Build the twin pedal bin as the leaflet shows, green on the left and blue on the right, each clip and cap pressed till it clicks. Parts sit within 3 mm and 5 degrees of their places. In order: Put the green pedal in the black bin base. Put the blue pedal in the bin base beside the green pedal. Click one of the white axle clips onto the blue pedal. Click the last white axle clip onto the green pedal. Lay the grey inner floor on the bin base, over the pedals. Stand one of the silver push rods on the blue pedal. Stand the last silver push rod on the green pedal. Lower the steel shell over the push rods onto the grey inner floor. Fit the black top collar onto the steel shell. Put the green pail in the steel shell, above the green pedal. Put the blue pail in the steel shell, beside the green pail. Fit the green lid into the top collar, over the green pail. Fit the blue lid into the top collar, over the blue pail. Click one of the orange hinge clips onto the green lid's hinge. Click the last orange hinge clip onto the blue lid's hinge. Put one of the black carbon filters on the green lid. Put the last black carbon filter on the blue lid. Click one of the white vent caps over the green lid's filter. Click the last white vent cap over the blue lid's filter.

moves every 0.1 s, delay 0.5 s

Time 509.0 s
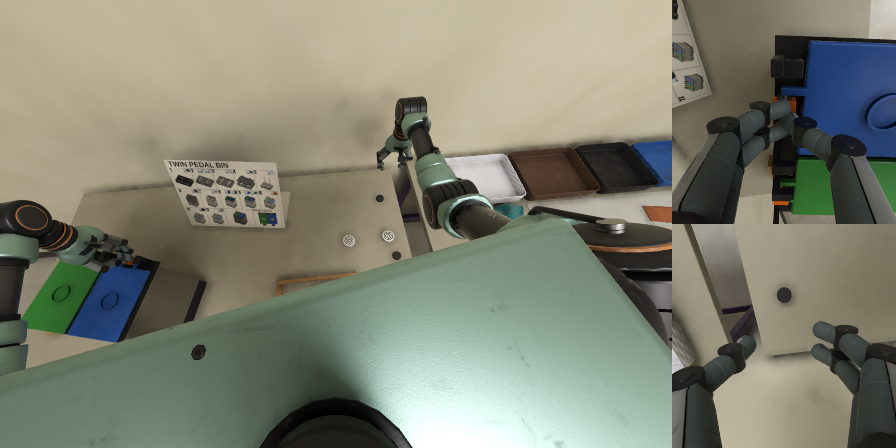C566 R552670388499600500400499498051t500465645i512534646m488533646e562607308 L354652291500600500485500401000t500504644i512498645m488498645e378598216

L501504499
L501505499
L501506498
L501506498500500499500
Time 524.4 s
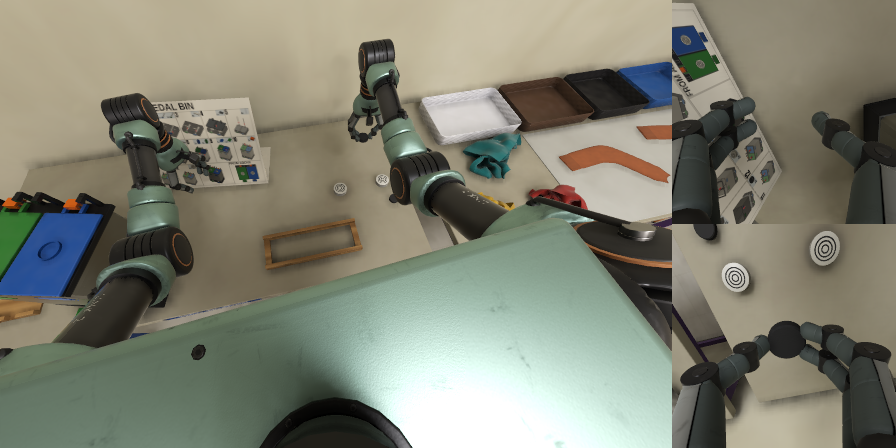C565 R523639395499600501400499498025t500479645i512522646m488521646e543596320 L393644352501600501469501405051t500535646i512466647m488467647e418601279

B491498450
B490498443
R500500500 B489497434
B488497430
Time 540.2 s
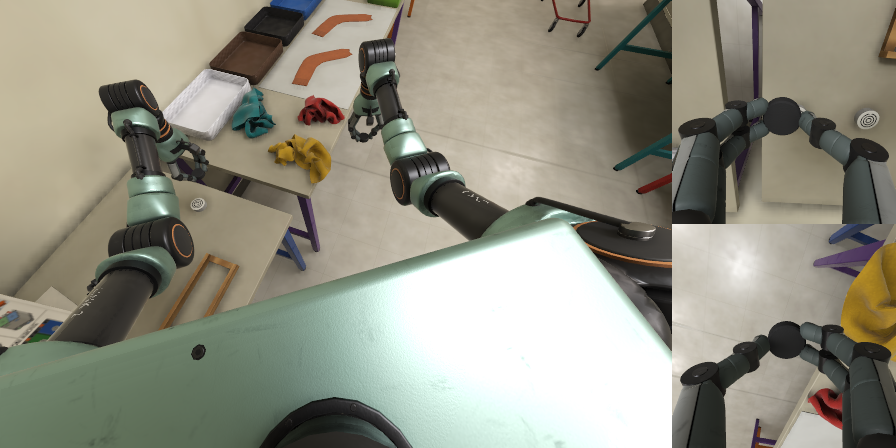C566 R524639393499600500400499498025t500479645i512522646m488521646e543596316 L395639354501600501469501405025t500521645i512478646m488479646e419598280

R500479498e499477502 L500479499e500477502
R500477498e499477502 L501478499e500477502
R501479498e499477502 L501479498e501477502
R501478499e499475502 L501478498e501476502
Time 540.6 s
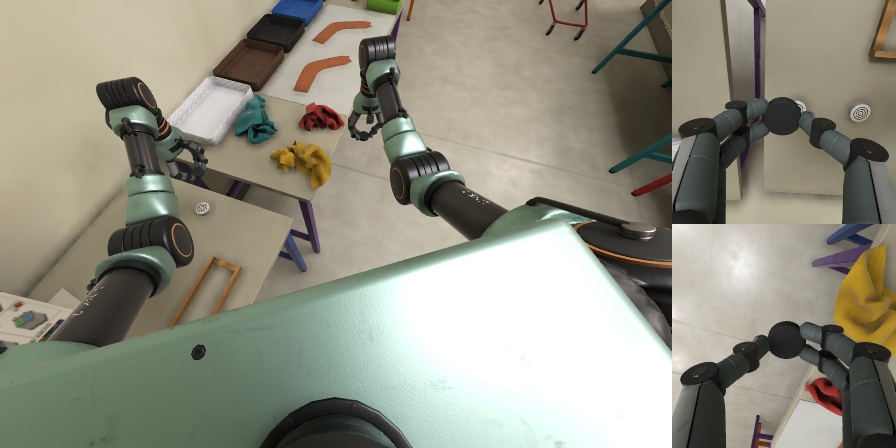C566 R524637393499600500400499498025t500479645i512522646m488521646e543596317 L395638354501600501469501405025t500521645i512478646m488479646e419597280

R501478499e499475502 L500478498e500476502
R500477499e499476502 L500477499e500476502
R500478498e499477502 L500478499e500477502
R500479498e499477502 L501479498e500478502
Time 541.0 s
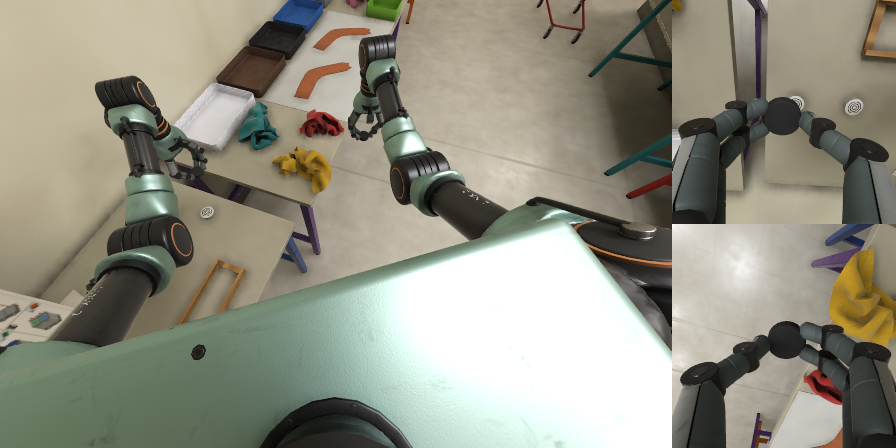C566 R523637393499600500400499498025t500479645i512522646m488521646e543597316 L395637354501600501469501405025t500521645i512478646m488479646e419598280

R500479498e499477502 L501479498e501477502
R500479499e499476502 L501479499e500476502
R501478499e499476502 L500478499e500476502
R501480498e499477502 L500480498e500477502
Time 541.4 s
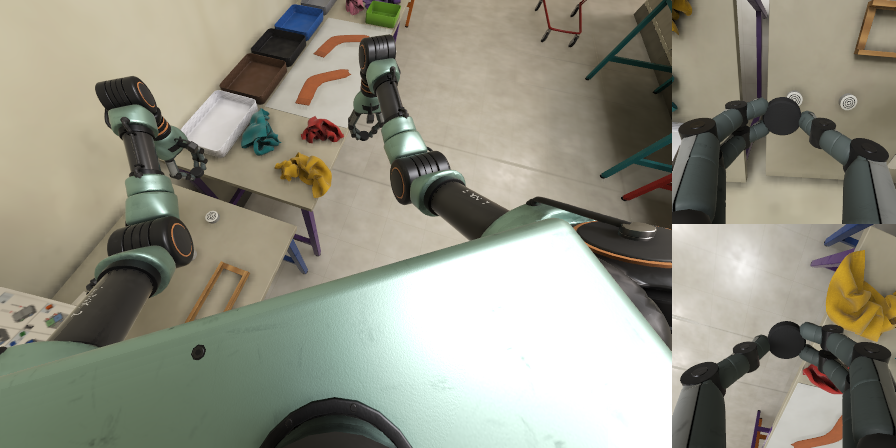C566 R524637393499600500400499498025t500479645i512522646m488521646e543597317 L395638354501600501469501405025t500521645i512478646m488479646e419598280

R501485498e500479501 L500485498e501479501
R500491498e499485501 L501491498e501485501
hold
L500499499
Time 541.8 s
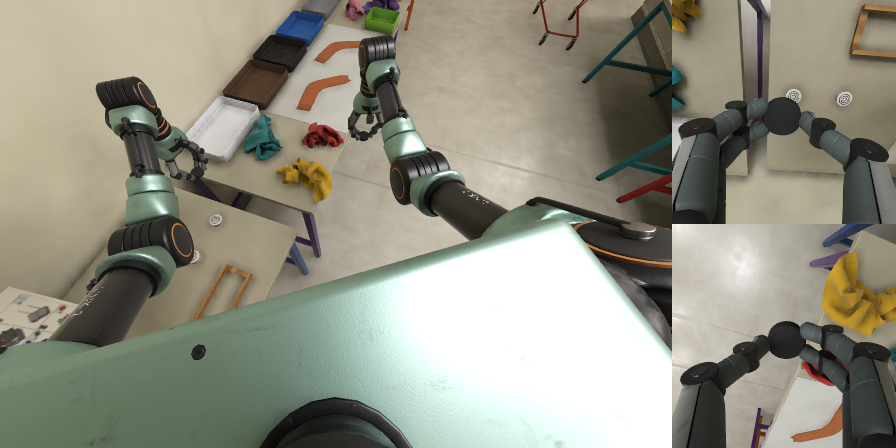C566 R523638393499600500400499498025t500479645i512522646m488521646e543596316 L395638354501600501469501405025t500521645i512478646m488479646e419597280

hold
hold
hold
L501498498 B500500502
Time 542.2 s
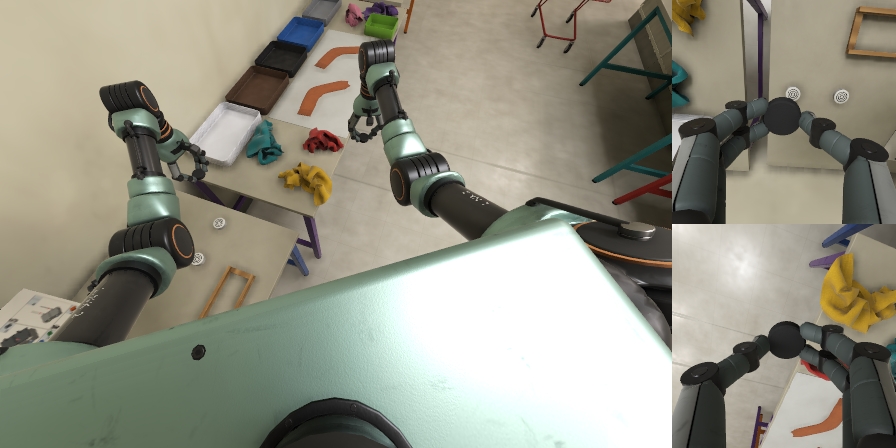C566 R523640393499600500400499498025t500479645i512522646m488521646e543597316 L395640354501600500469501405025t500521645i512478646m488479646e419598280

B500502507
B500504515
B501505523
B501506531
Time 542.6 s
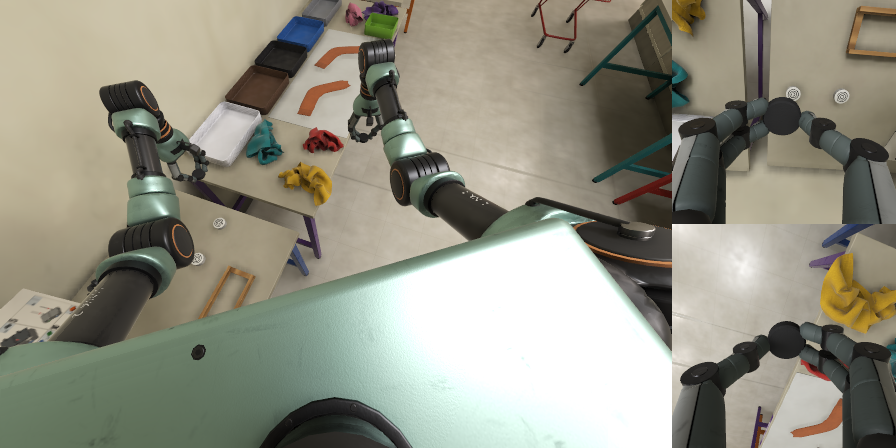C566 R523640393499600500400499498025t500479645i512522646m488521646e543597316 L395640354501600501469501405025t500521645i512478646m488479646e419598279

B501509539
B501511545
B501512552
B501513559
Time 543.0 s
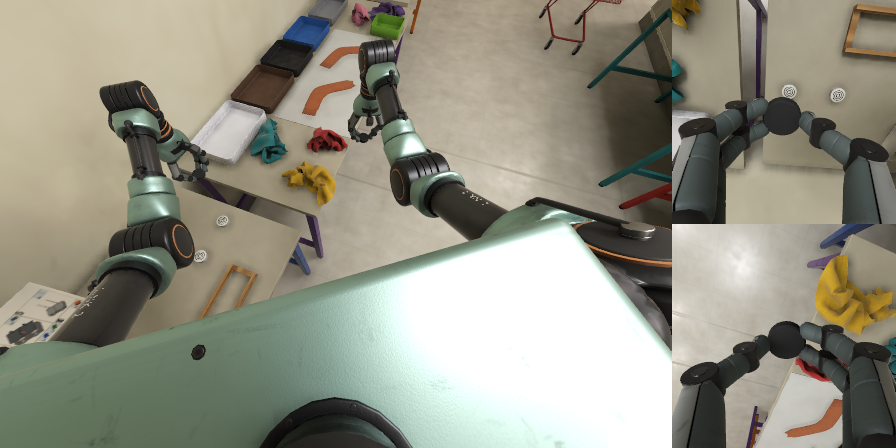C566 R523640393499600500400499498025t500479645i512522646m488521646e543597316 L395640354501600501469501405025t500521645i512478646m488479646e419598280

B501514566
B501515570
B501516575
B501517579
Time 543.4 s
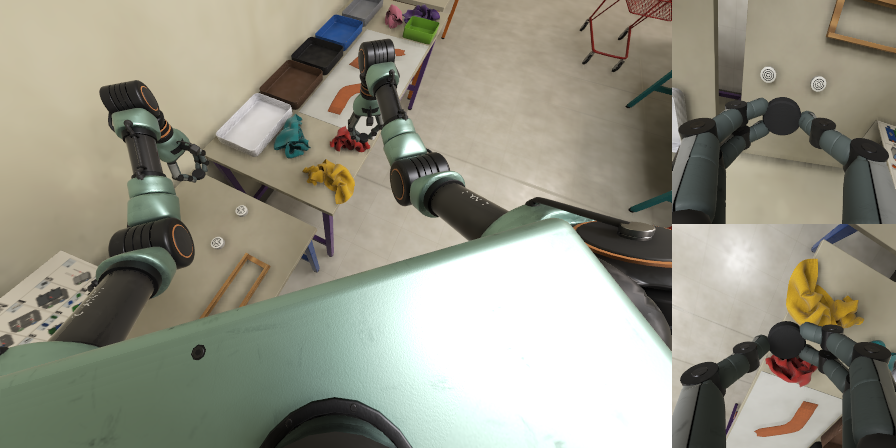C566 R523640393499600500400499498025t500479645i512522646m488521646e545596315 L395640354501600501469501405025t500521645i512478646m488479646e420598281

B501518581
B501519583
B501519585
B500519587
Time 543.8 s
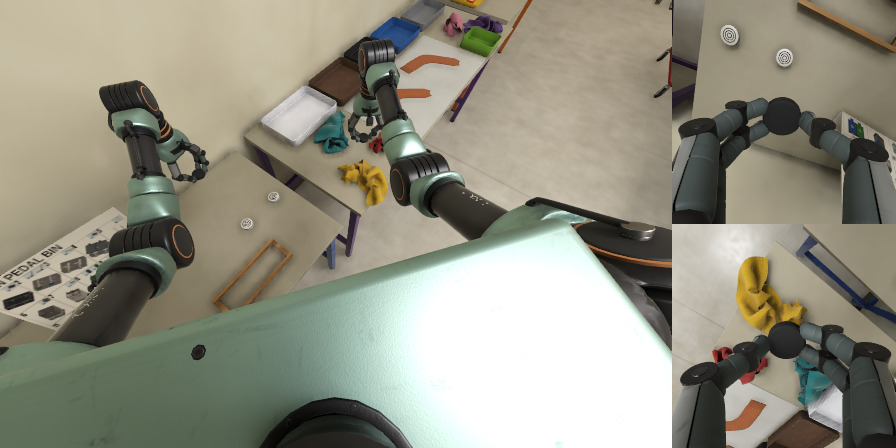C566 R523640393499600500400499498025t500479645i512522646m488521646e546597315 L395640354501600501469501405025t500521645i512478646m488479646e421598282

B500520589
B501520588
B501519586
B501518584
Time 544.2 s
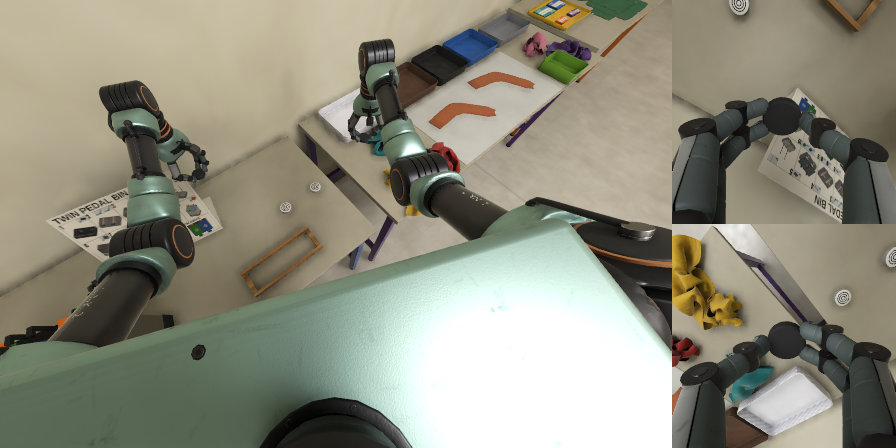C566 R524639393499600500400499498025t500479645i512522646m488521646e547597315 L395640354501600501469501405025t500521645i512478646m488480646e422598282

L501498499500500501500 B501518581
B501517579
B501517576
B501515569
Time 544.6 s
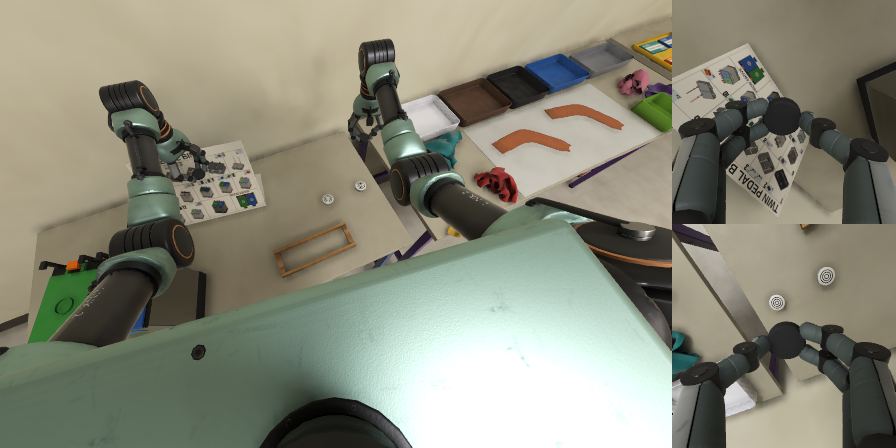C566 R524639393499600500400499498025t500479645i512522646m488521646e547597315 L395640354501600501469501405025t500521645i512478646m488480646e422598282

B501515566
L501499498 B501513560
B501511553
B501510547
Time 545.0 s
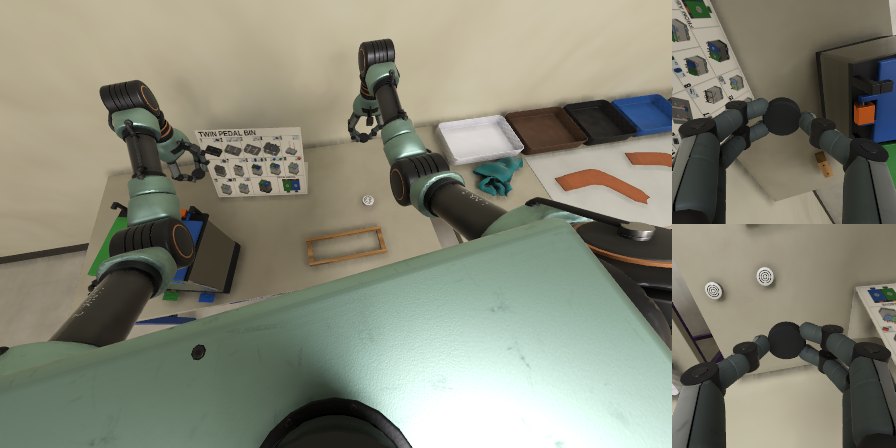C566 R524639393499600500400499498025t500479645i512522646m488521646e543597316 L395640354501600501469501405025t500521645i512478646m488480646e419598279

L503498499 B500509541
R502499499 B500507532
Li500511496m500508498 B501505525
B501504517
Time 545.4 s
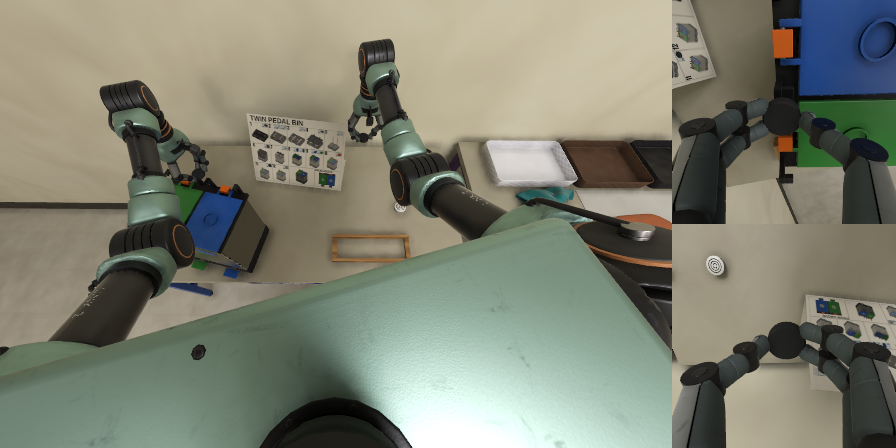C566 R524639393499600500400499498025t500479645i512522646m488521646e546597315 L395640354501600501469501405025t500521645i512478646m488480646e421598281

B500502508
hold
hold
hold
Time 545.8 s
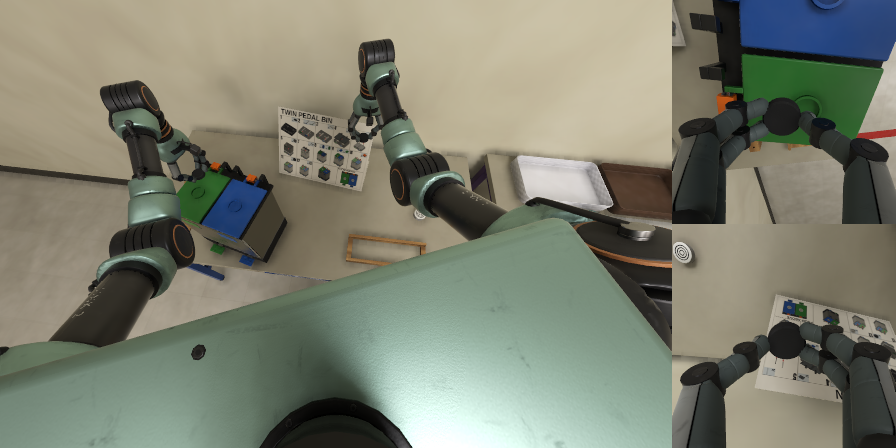C566 R524639393499600500400499498025t500479645i512522646m488521646e544597316 L395640354501600501469501405025t500521645i512478646m488480646e420598280

hold
hold
hold
L499501498
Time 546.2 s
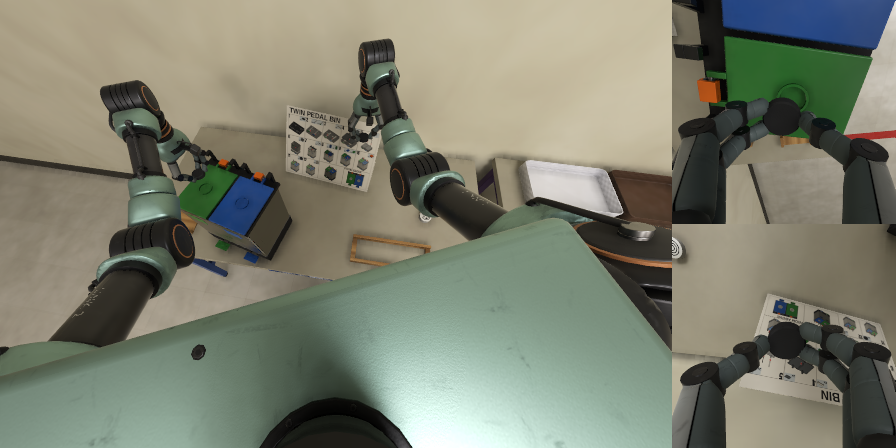C566 R524639393499600500400499498025t500479645i512522646m488521646e543596316 L395640354500600501469501405025t500521645i512479646m488480646e419598279

L499503497
L498507495
L496509495
L495512494
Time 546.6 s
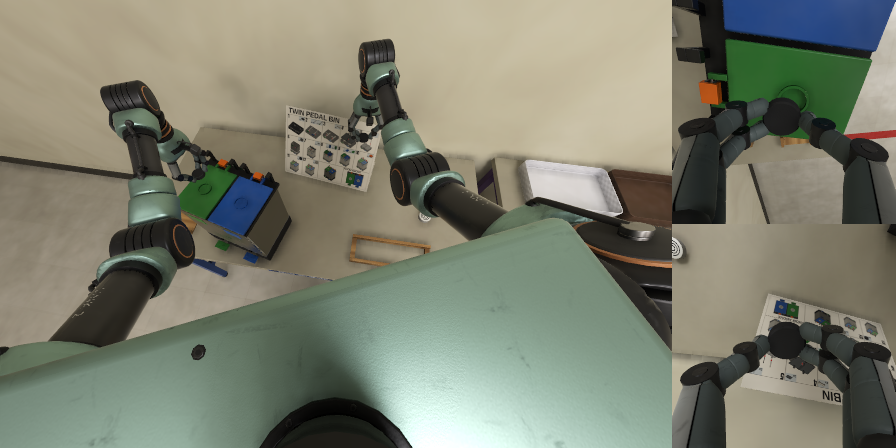C566 R523639393499600500400499498025t500479645i512522646m488521646e543596316 L395640354500600501469501405025t500521645i512479646m488480646e419598280

L496513493
L497513494
L498512495
L499511496
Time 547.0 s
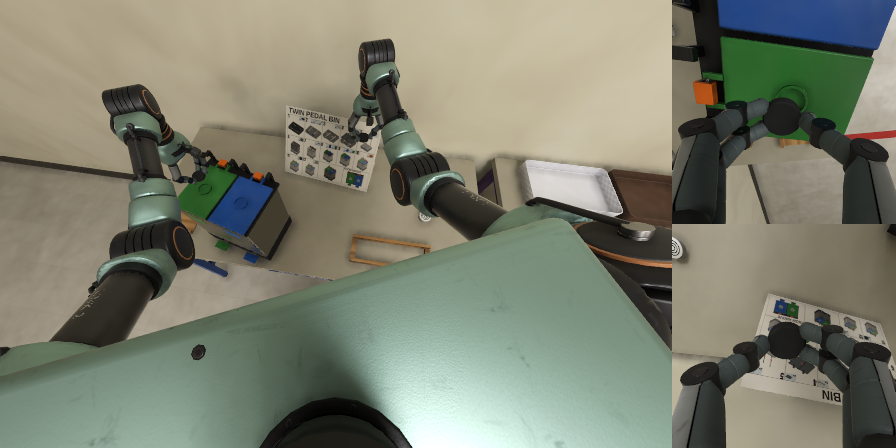C566 R523639393499600500400499498025t500479645i512522646m488521646e543596316 L394643353500600501469501405025t500521645i512479646m488480646e418599278

L500510497
L501506499
L501503499
hold
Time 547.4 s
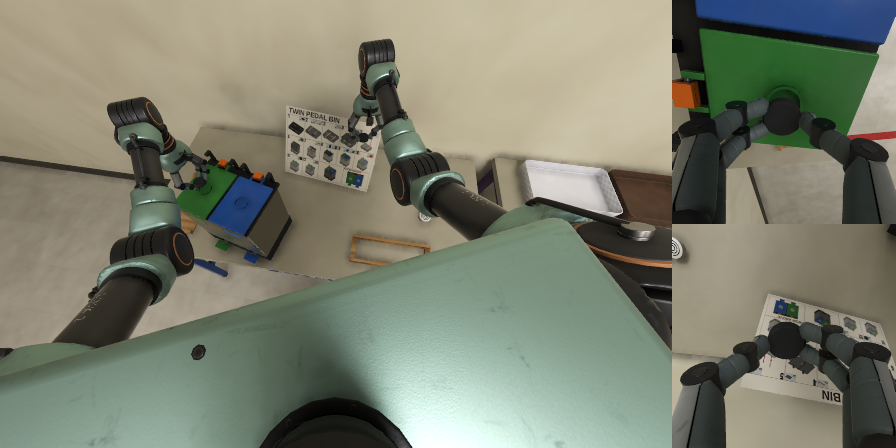C566 R524639393499600500400499498025t500479645i512522646m488521646e543596316 L392648351500600501469501405025t500521645i512479646m488480646e418601276

hold
L500499499
hold
hold
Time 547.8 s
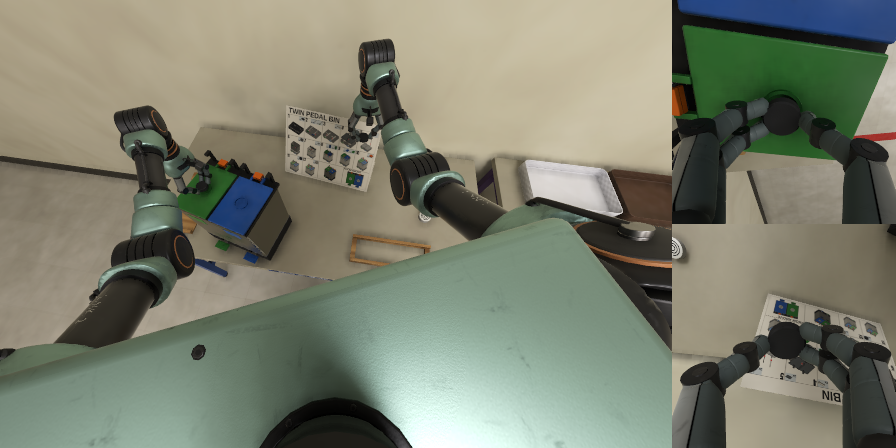C566 R524639393499600500400499498025t500479645i512522646m488521646e543596316 L392652351500600500469501405025t500521645i512479646m488480646e418602276

hold
L501499498
R501500498 L501500498
R501501498 L501501498
R501502498e499501502 L501502499e500501503
R500503499e499502502 L501503499e500502503
R500503499e499502502 L501502499e500502503
R500498499e499497502 L500499499e500497502
Re499496501 Le500495502
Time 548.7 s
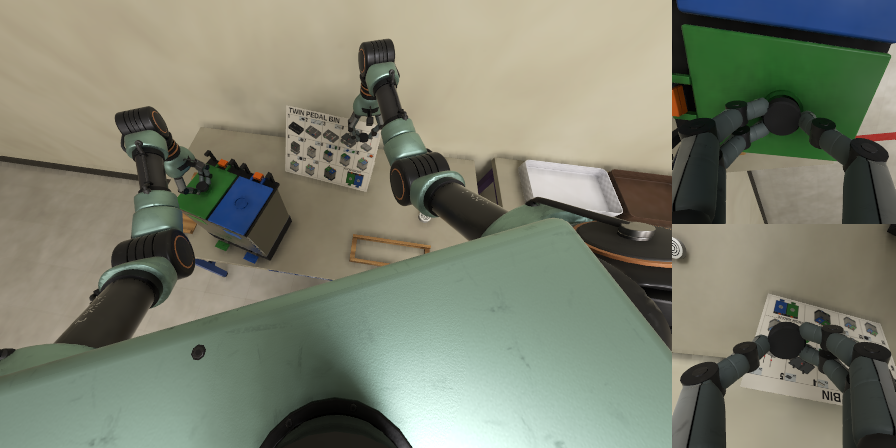C566 R524640393499600500400499498025t500479645i512522646m488521646e543597316 L392652351500600501469501405025t500521645i512479646m488480646e418602276

hold
L501499498
R501499498
Lt500491497i500508498m500506498
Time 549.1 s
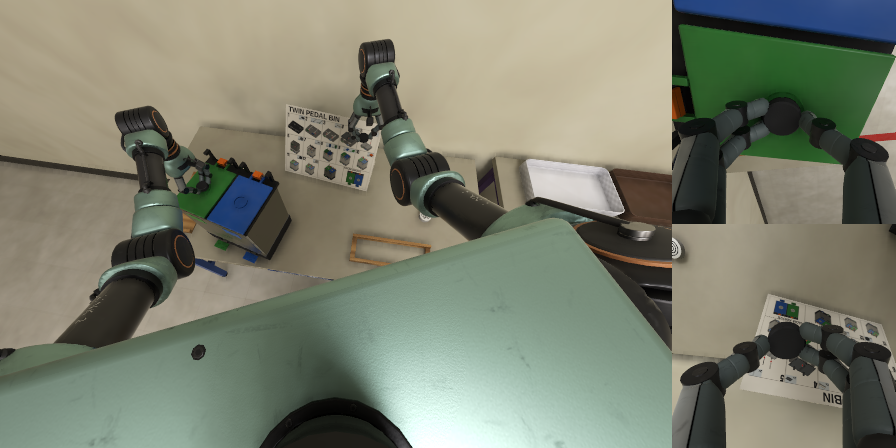C566 R523640393499600500400499498025t500479645i512522646m488521646e543596316 L392652351500600501469501405025t500522645i512479646m488480646e418602276

Lt500497499i500503499m500502499
Lt500501500i500499500m500499500
Lt500502500i500498500m500498500
Lt500503500i500497500m500497500
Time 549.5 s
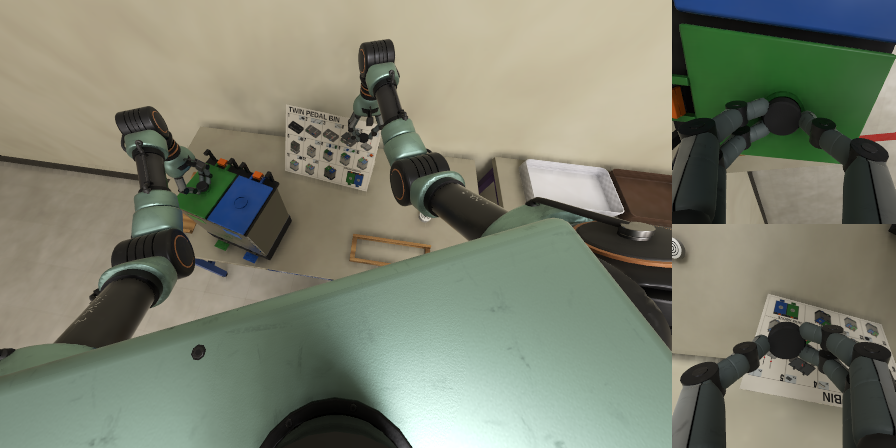C566 R524640393499600500400499498025t500479645i512522646m488521646e543597316 L392652351500600501469501405025t500521645i512479646m488480646e418602276

Lt500504500i500496500m500495500
Lt500507500i500493500m500491500
Lt500505500i500495500m500491500
Lm500495500
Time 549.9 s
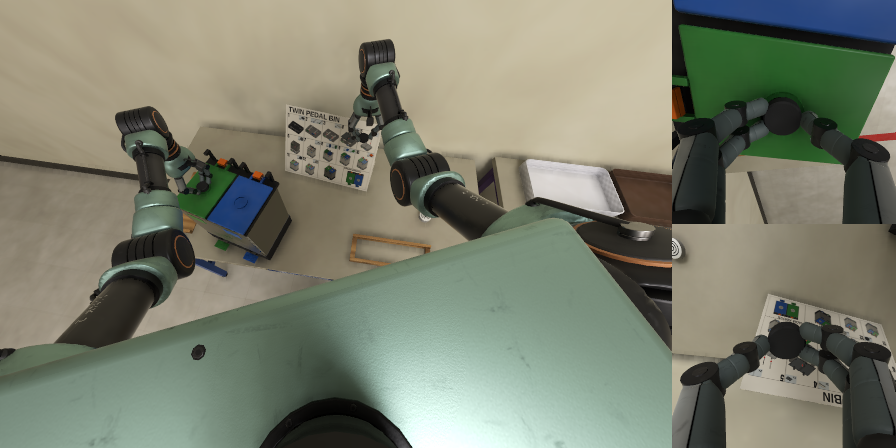C566 R524640393499600500400499498025t500479645i512522646m488521646e543597316 L392652351500600501469501405028t500523645i512478646m488479646e418602276

Lt500501500m500499500
hold
hold
L500494499t500509500i500491500m500492500
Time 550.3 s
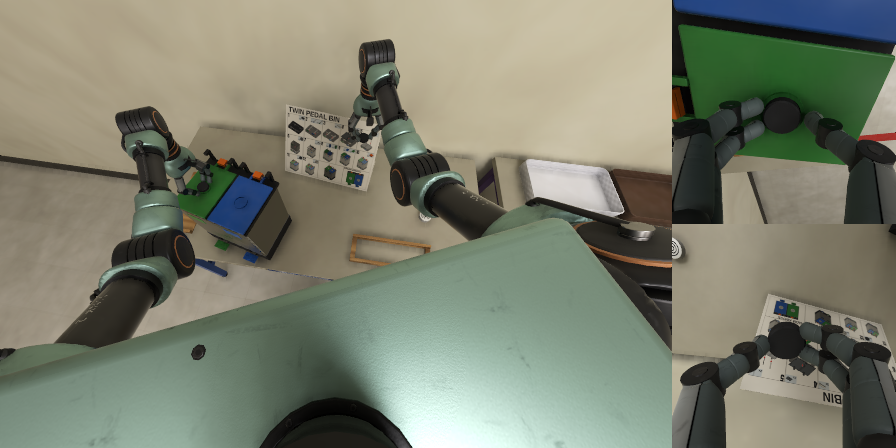C566 R524640393499600500400499498025t500479645i512522646m488521646e543597316 L392652351500600501469501405042t500530645i512471646m488471646e418602276

R500498498 L501489499t500513500i500486500m500487500
R500497498 L501482499
R500496498 L501478498
R501496498 L500477498
R501496498 L500481498
R501497499 L500484498t500501500
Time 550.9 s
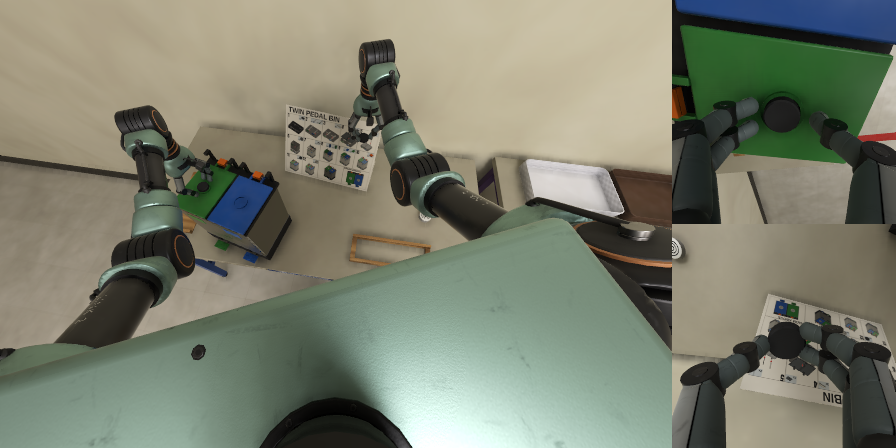C566 R524639393499600500400499498025t500479645i512522646m488521646e543597316 L392650351500600501469501405057t500538646i512464646m488463646e418602276

R500497499 L500488498
hold
hold
hold
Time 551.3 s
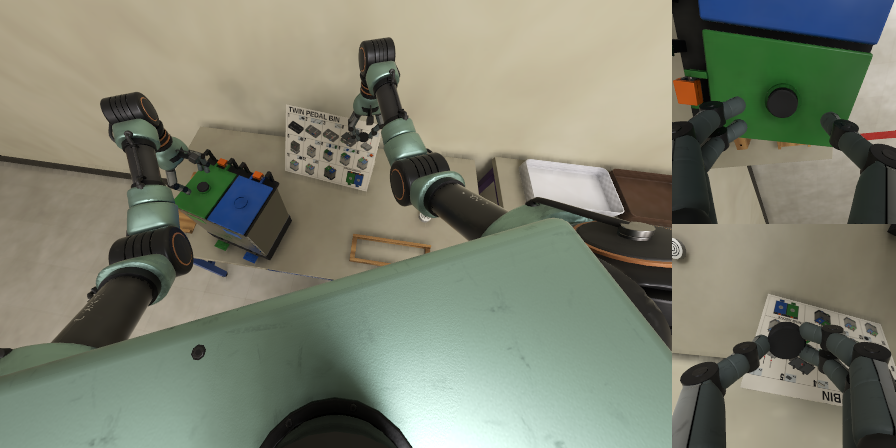C566 R524638393499600500400499498025t500479645i512522646m488521646e543597316 L392642351500600501469501405069t500543645i512457646m488457646e417600277

B499500503
B497499511
B493499522
B489498535
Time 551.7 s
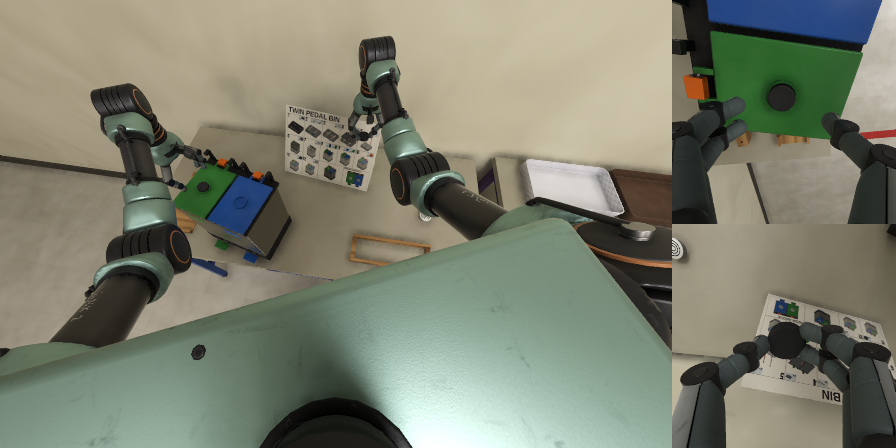C566 R524638393499600500400499498025t500479645i512522646m488521646e543596316 L392639351500600501469501405070t500544645i512457646m488457646e417600277

B486497546
B483496556
B481496565
B479495572
B477494579
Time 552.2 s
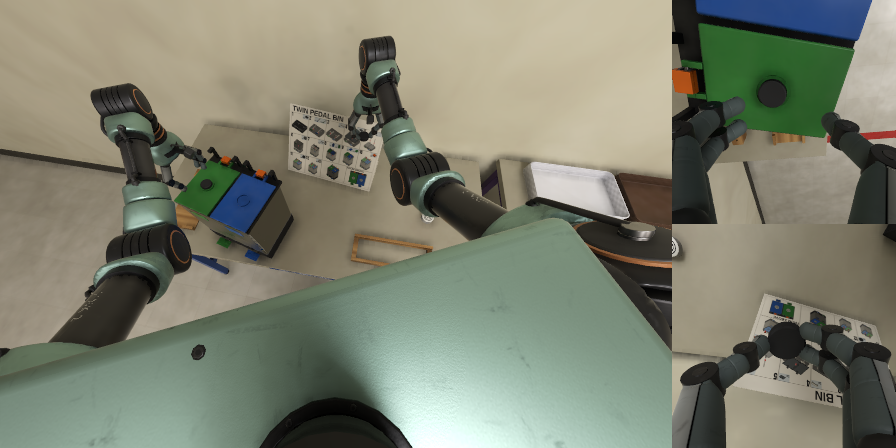C566 R523638393499600500400499498025t500479645i512522646m488521646e542596315 L392639350500600500469500405070t500544645i512457646m488457646e417600276

B476494580
B475494582
B476494580
B476495580
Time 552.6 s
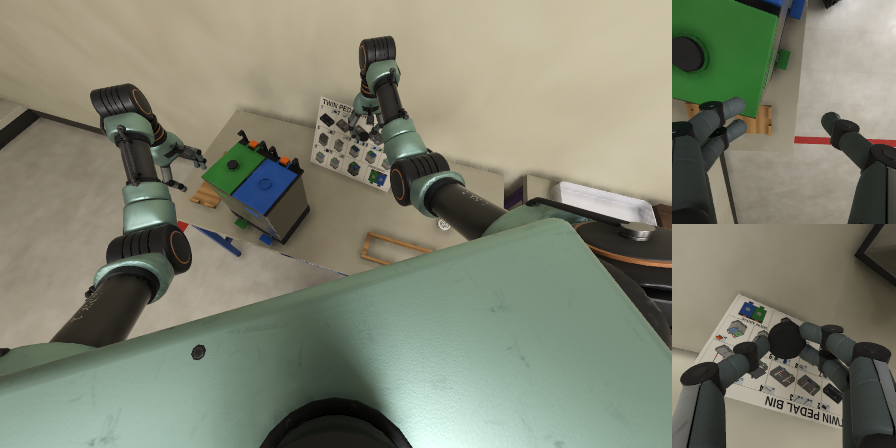C566 R524638393499600500400499498025t500479645i512522646m488521646e541596316 L392639351500600501469501405070t500544645i512457646m488457646e416600274

B478495576
B481495567
B483496559
Rt500508498i500494499m500493498 B485497550
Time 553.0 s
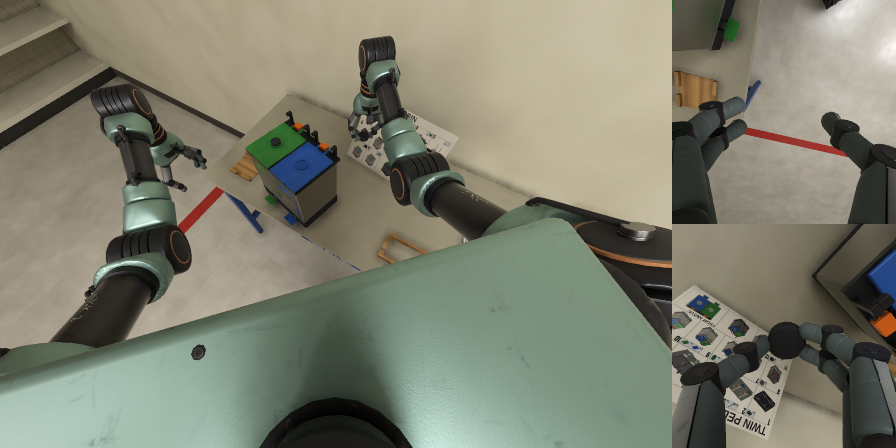C566 R524638393499600500400499498025t500479645i512522646m488521646e541596316 L392639351500600501469501405070t500544645i512457646m488457646e416600273

B488498539
B492498528
Rt500509497 B496499515
hold
